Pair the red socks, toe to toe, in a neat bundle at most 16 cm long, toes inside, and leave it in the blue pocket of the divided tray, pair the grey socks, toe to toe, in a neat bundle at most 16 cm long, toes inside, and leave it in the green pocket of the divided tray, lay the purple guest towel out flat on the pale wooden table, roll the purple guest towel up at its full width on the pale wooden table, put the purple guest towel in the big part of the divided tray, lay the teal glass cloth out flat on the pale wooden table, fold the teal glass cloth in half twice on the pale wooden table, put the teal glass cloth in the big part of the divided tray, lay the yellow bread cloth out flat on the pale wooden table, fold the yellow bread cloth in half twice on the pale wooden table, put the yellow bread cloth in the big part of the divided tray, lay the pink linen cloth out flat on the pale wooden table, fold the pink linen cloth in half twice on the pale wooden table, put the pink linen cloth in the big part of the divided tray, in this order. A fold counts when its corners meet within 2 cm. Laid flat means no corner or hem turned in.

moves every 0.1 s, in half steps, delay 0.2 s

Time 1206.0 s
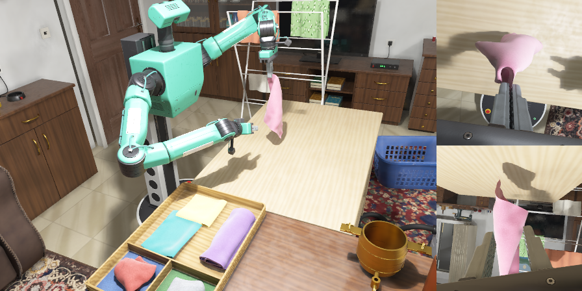C530 R522675586558539571419527552035e406657508 L549634634508600496452500413002e553582729

R501496506
hold
R498498502
hold
hold
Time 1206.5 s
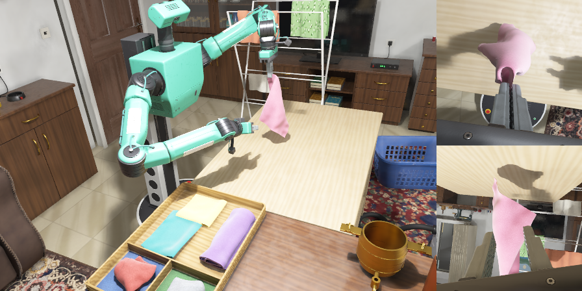C530 R523675587558539571419527552035e407657508 L549634634508600496452500413002e553582729

hold
hold
hold
hold
hold
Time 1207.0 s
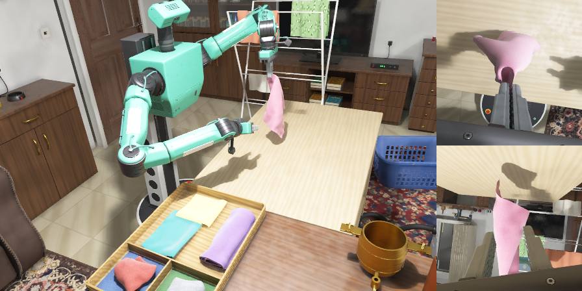C530 R523675587558539571419527552035e407657508 L549634634508600496452500413002e553582729

hold
hold
hold
hold
hold
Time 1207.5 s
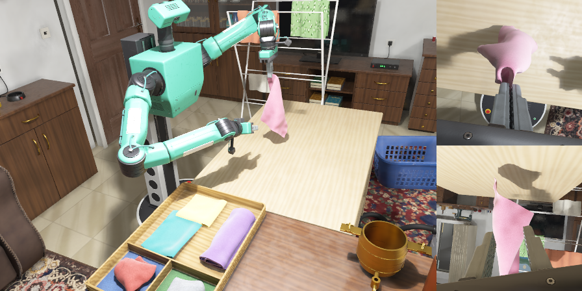C530 R523675587558539571419527552035e407657508 L549634634508600496452500413002e553582729

hold
hold
hold
hold
hold
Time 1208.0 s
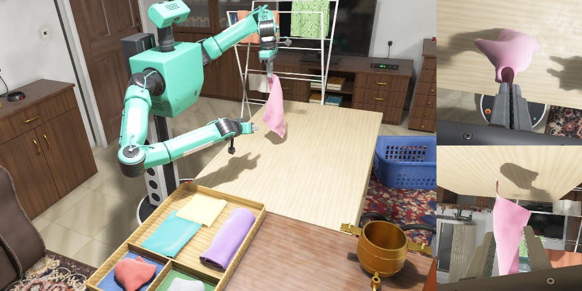C530 R523675587558539571419527552035e407657508 L549634634508600496452500413002e553582729

hold
hold
hold
hold
hold
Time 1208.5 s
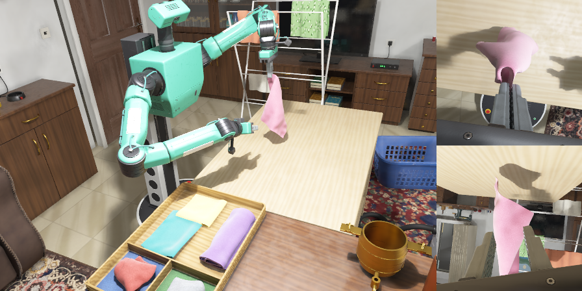C530 R523675587558539571419527552035e407657508 L549634634508600496452500413002e553582729

hold
hold
hold
hold
hold
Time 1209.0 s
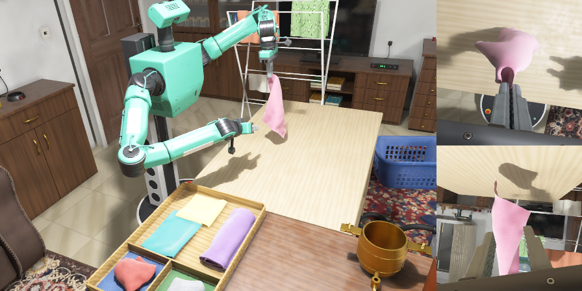C530 R523675587558539571419527552035e407657508 L549634634508600496452500413002e553582729

hold
hold
hold
hold
hold
hold
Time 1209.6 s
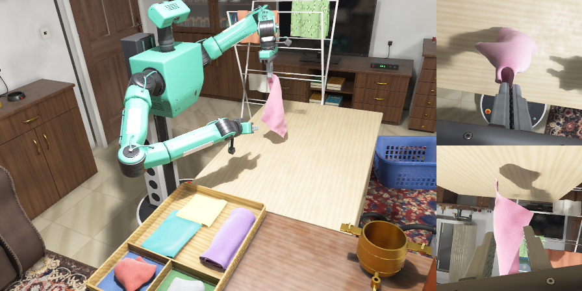C530 R523675587558539571419527552035e407657508 L549634634508600496452500413002e553582729

hold
hold
hold
hold
R498496502500504502500 L502498500498494500500
R499492504500508502500 L505498495498488500500
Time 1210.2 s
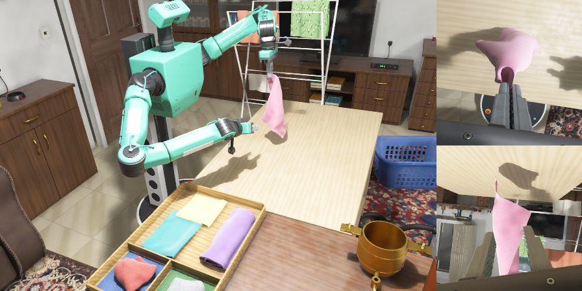C530 R523675587558539571419527552035e407657508 L549634634508600496452500413002e553582729

R499488504500510502500 L508498490500480500500
R498486502501512504503 L512496487500474500500
R500488502499514506500 L516496486500470500500e497488478
R501488504499514506495e507474492 L517496486500468500500
R501488504499514506500 L516498486500470498500
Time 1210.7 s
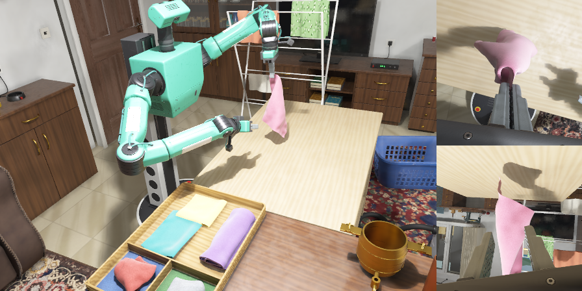C530 R523673587564541566423524559038e406653507 L552633631508600497469500405002e553581726

R503488503501516504500 L513498485500470498500
R501490506501516504500 L513496485500470498500
R501490506501514506500 L516494486500468500500
R501490506499514506500 L518494488498470500500
R504492507499514506503 L518496488498470500500
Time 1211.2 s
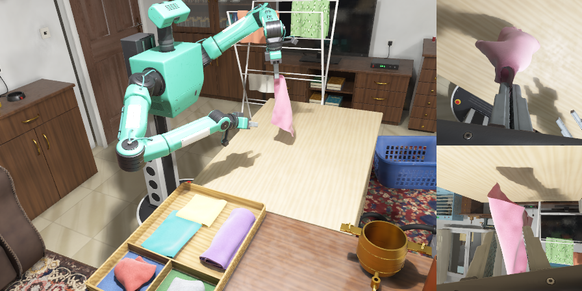C530 R523670588570544557431520569033e408649506 L556633627509600500496500400002e552579720

R504492509499514504500e516500501 L516496486500470498500
R504494507501514504495 L514494487500470498500e495488475
R504494507501514506500 L515492485500470500500
R504494509499514506500 L515492485500468500500
R506494511499516504500 L515496485500470500500
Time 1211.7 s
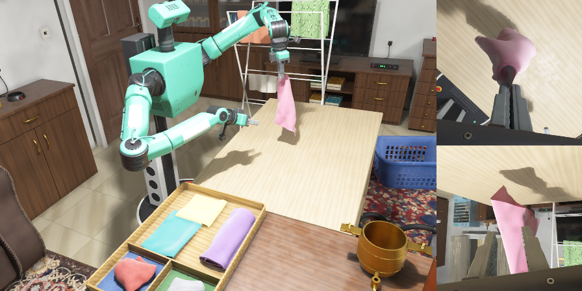C530 R525669589574547548439517578031e411650506 L561632623509600502523500403002e551576715

R506496509499516504500 L517496486500470498500
R504496509501514506500 L517496486500470498500
R506498509501514506503 L516496486498470500500
R508500509501514504500 L516498486498470500500
R510498510502516502495 L516496486500470500500e494494473
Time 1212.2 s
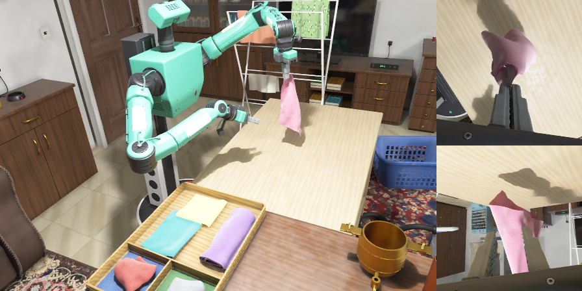C530 R527668591577551538449514585034e417654508 L566631618508600504549500413002e551576709

R512498510504516501500 L516496486500468500500e494492471
R515498511504514501500 L515494485500468498500
R517500513502514502500 L515496485500470498500
R519500512502516500500 L515496485500470500500
R523498513504516499500e538518516 L515494485500470500500
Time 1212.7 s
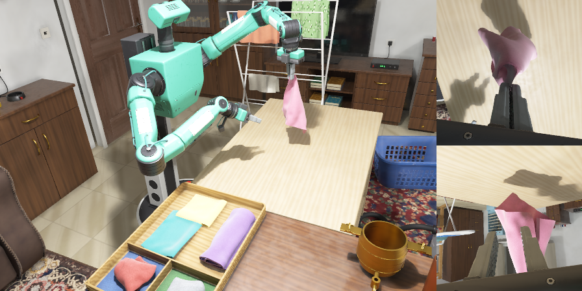C530 R530668593581551529461510591029e424659511 L570631614507600506571499430002e550574703

R525498513504514501503 L516494486500470500500
R530500514504514501500 L516494486500470498500
R534500513504516501494 L516494486500468498500
R536500515502516502500 L515494485500470500500
R536500515502514500500 L513496485500470500500e495500468
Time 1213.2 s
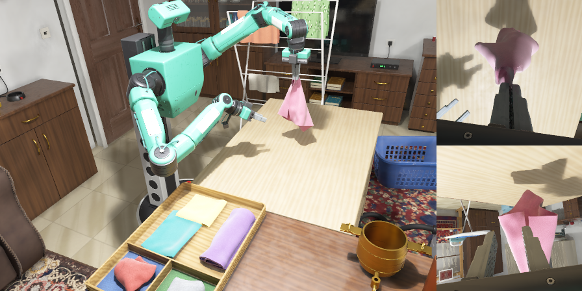C530 R538669596584551520473506596027e435664517 L575630610505600508588499452002e549574696

R536502517504514499500 L514498487500470500500e494500471
R537504519504516501500 L514496487500468498500
R535504519504516501500 L516496486498470498500
R537502519502514502503 L517496484500470500500
R538504516502514502500 L515498485500470500500
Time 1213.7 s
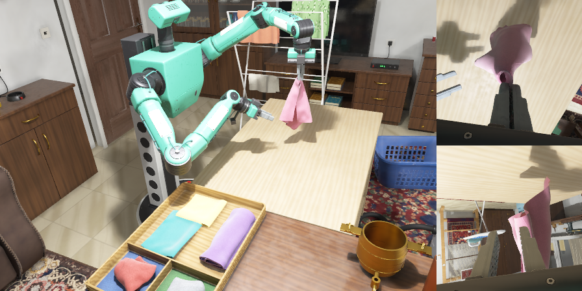C530 R548670600585551510487503599026e447669525 L579629605503600508597499477002e547574690

R538506514504514499495 L513498483500470500500
R531508512504512499500 L512496487500476498500
R522506510502510500500 L507496492500482498500
R511500506 L502496498
R503498503 L500496500500496500500
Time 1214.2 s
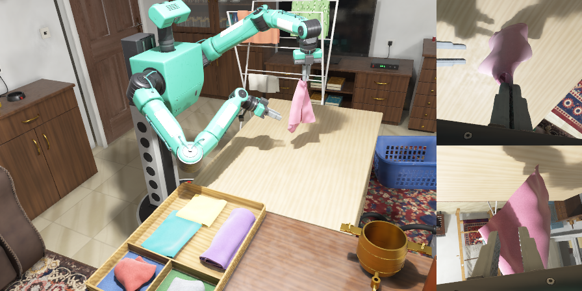C530 R557672604586552502498500600024e456672533 L583629601501600509600499500002e547576684

L498498502
hold
hold
hold
hold
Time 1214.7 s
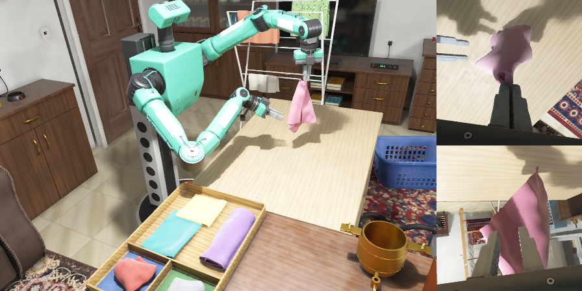C530 R558672604586551501498500600024e457673534 L583629601501600509600499502002e547576683

hold
hold
hold
hold
hold
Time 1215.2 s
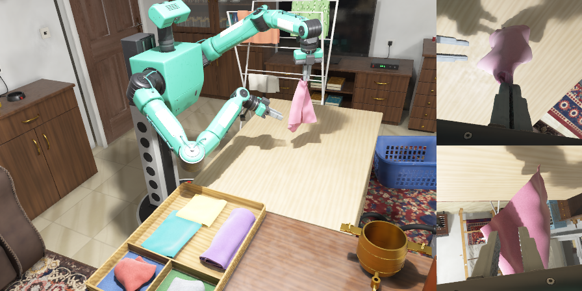C530 R558672604586551501498500600024e457673533 L583629601501600509600499502002e547576683

hold
hold
hold
hold
hold
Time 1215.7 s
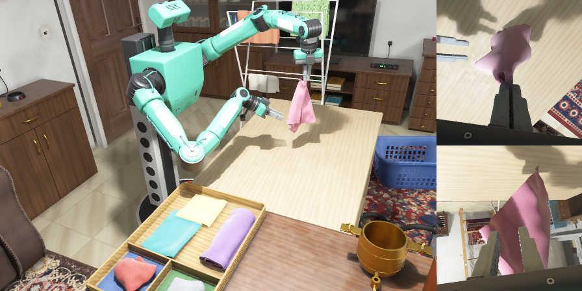C530 R558672604586551501498500600024e457673533 L583629601501600509600499502002e547576683

hold
hold
hold
hold
R487498497498494502503
R474498491499488506510
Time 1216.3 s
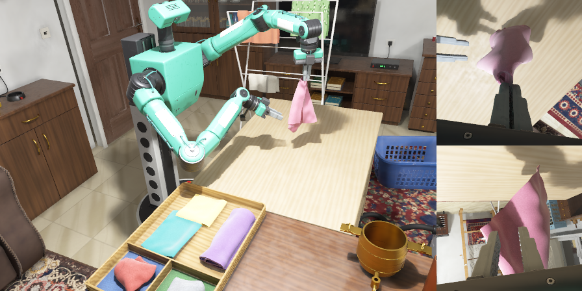C530 R558672604586551501498500600024e457673533 L583629601501600509600499502002e547576683

R460498484498480509500
R451498480497472513506e454462446
R444498479497470513500e447456444
R442496480497468513507
R441496480497468513500
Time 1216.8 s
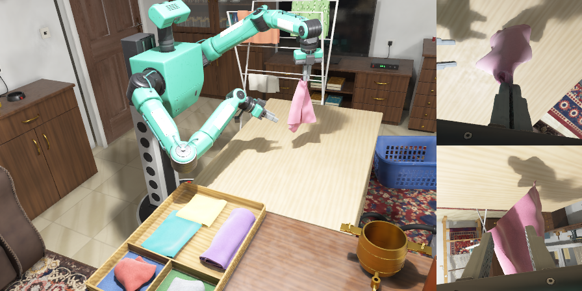C530 R548672600580559515480502598040e447666523 L583629601501600509600499502002e547576683

R442492480497470513503
R453494481499476513500
R466496487500482508500
R482498494499490504500
R491500498498496502500
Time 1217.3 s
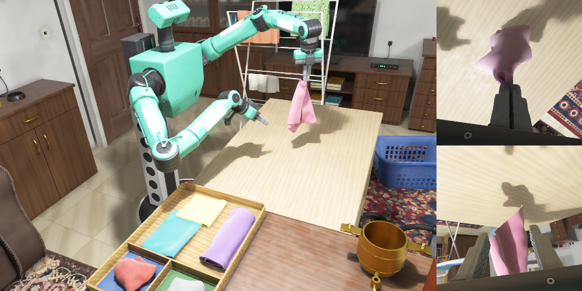C530 R535671594568566532458500591050e434657514 L583629601501600509600499502002e547576683

R498498502 L498498502
hold
hold
hold
R491498496498494502500 L495498495
R483496489495488505500 L493500485
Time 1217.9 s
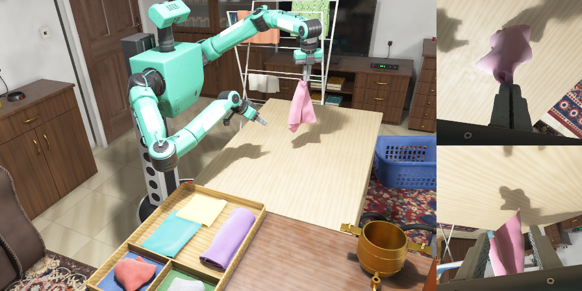C530 R534671594567567532456500590050e434656513 L583629601501600509600499502002e547576683

R473492481491482506500 L489500476
R466490475490478508500 L487500468500498500500e490508461
R461490471488474509500 L485500466e487508458
R460490468488472509500 L485502466e487512460
R462490467488472511500 L485504470e490514461
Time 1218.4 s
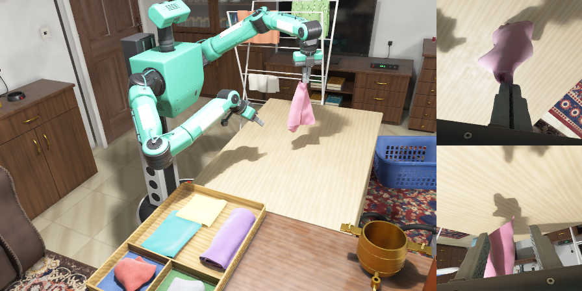C530 R527669588557574537442504581050e428650509 L581629594500600509600499503002e545577676

R465486469488474511500 L487502470498498500500e490514461
R465486471488474511500 L485502470e488514462
R463490471488474511500 L483502469
R460490468488474509500 L485500468
R458490468488474509500 L487500470
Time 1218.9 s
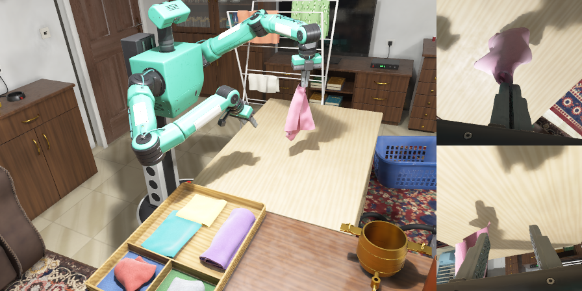C530 R518667580540582541424505564050e422644507 L577630586500600509600500503002e541579668

R458490468488474511500 L487502470500498500500
R461492470488474511500 L489502470
R461490470488474511500 L489502470
R458488468486474511500e491478496 L488500472
R458488468486472509500e491478496 L488500472
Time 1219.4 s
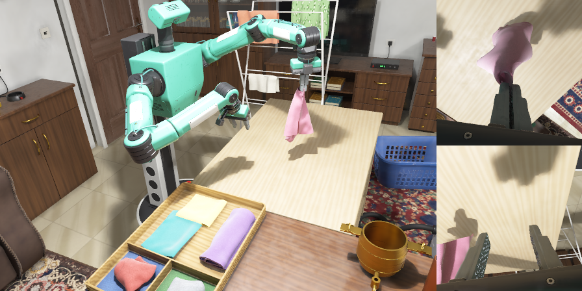C530 R508665571523589539411504544050e417640505 L574631577500600509600500504002e537584658

R461490471488474509500e493484497 L488502472498498500500
R468492474490480508500e496490499 L491504475
R477492480493486508500 L492500483
R486496493497492505500 L495500495
R494498501498496500500
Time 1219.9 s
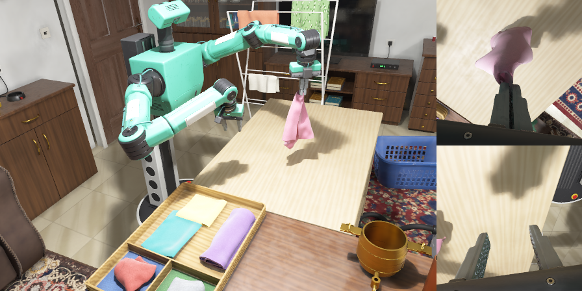C530 R499662563509594534403500525050e414635504 L572631569499600508600500505002e533587650

R499498504 L499498504
hold
hold
hold
hold
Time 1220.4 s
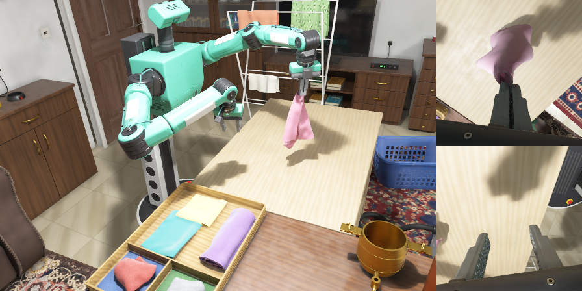C530 R498662562508594533403500524050e414635504 L572632569499600508600500505002e532588649

R501498504 L499498506
L500498508
hold
hold
hold
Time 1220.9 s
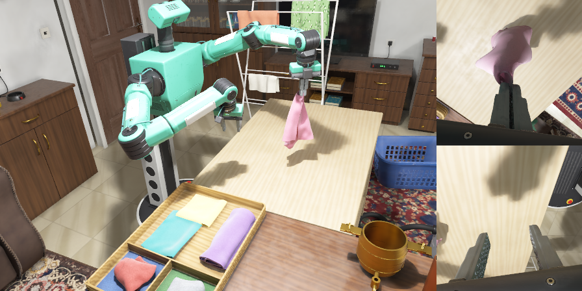C530 R498662562508594533403500524050e414635504 L572632569499600508600500505002e533587650

hold
hold
hold
hold
hold
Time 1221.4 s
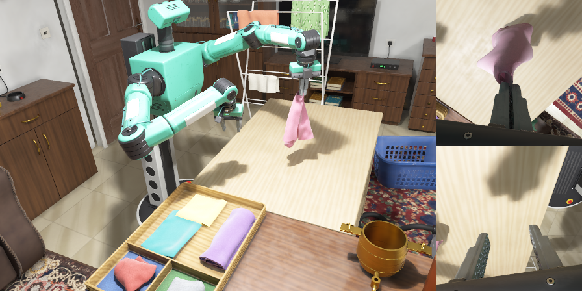C530 R498662562508594533403500524050e414635504 L572632569499600508600500505002e533587650

hold
hold
hold
hold
hold
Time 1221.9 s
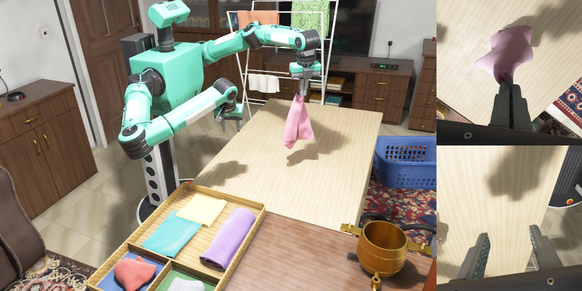C530 R498662562508594533403500524050e414635504 L572632569499600508600500505002e533587650

R500496502498496500500 L494504518
R502496502496492501500 L488508531
R505494503494488501500 L482514551
R507494503492484502500 L476516562498502500500e534468574
R506496501490482502500 L474518571498504500500e532466581
R508498500492480500500 L476514571496504501500
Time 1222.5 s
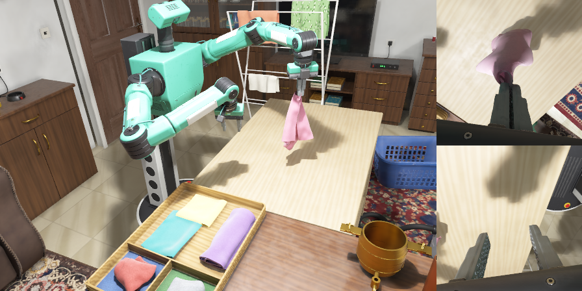C530 R499662562506595531402500517050e418635505 L570634576500600508600500505002e540581663

R510500500492478500500 L480514570496506501500
R513500501492478500500 L482516569496508501500
R513500501490478500500 L484518569496508501500
R513498503490478500500 L482520567494508501500
R515498505492476500500 L479522564494510501500e516496566
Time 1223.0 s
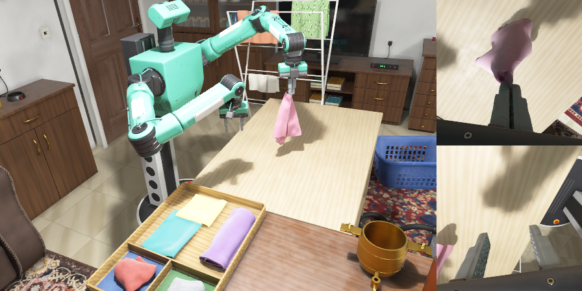C530 R502662562500597525400501499050e425634506 L564639593501600505600499499002e547575685

R518498506491476498500 L478522562496510501500
R520498508491472498500 L480526559496510501500
R525498511491470498500 L482528559496512501500
R528496517491470498500e541478512 L484532559496512501500
R525496521491472496500e537464511 L483536557497512503500e511516553
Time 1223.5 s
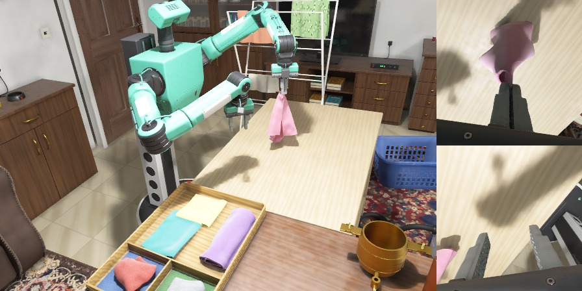C530 R507662563496599517403501476050e434633508 L559646609501600500600499490002e550575703

R523496522491470496500e535474513 L483538555497512503500
R523498522491470496500e538486514 L483538553496512501500
R523504524493472497500 L483544553496512501500
R526504525495472495500 L485546554496512501500
R529498529495472495500 L486542550494512501500e510520547
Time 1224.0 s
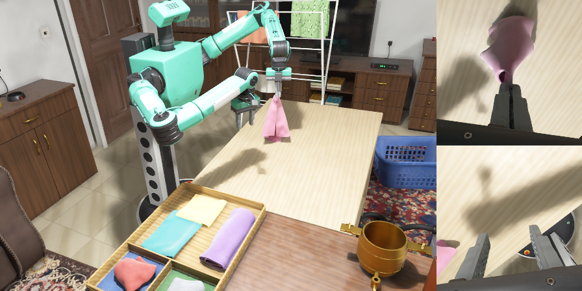C530 R514662567496600508413500451050e443628512 L555656623499600497598500479002e552580717

R527504533495470495500 L484550548495512503500
R528504537495470495500 L485552546497512503500
R528508537495472495500 L486554548496512501500
R524506538495474495500 L485550546496512501500
R521506541495476497500 L483548545496510501500
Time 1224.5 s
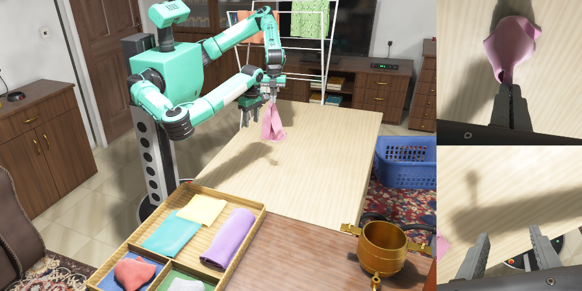C530 R522663575498600502429501430050e454627517 L552669635497600493595500469002e555587730

R517506541498482498500 L483546545496510501500
R517506541500486500500 L483546545497510503500e500528539
R515506542502488502500 L483548545497510503500e498528539
R515506540502488502500 L485550544496510501500
R517508539502490502500 L485550544494508501500e500556549
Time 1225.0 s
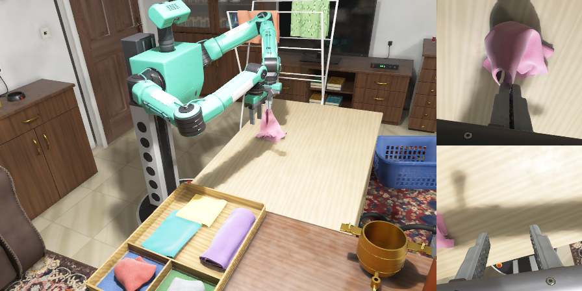C530 R528665586500600500442500418050e463627523 L549682647495599489592501460002e555594741

R517508541502490502500 L487550544497508503500e499562551
R519508543500488502500 L486554542497510503500e495560546
R519510543500488502500 L486556538496510501500e494560540
R520508545502490502500 L485554536496510501500e493554536
R518512547503490503500 L487556535496510501500e491554535
